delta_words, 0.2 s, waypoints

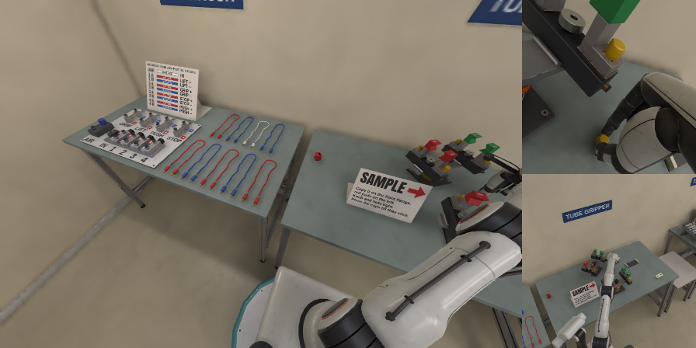R 935 620 421, 0 100 0, 86 0 51, 2, tips 21 48 176, 23 81 178, 9 62 94, -14 58 83, -30 58 75. Base. Camera 644, 0 76 65, 100 0 0

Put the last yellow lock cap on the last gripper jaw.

R left 1 up 12 near 1 tipaway 0 close 2t502516495i502486495m500500497r499501498l500501497 B500500500
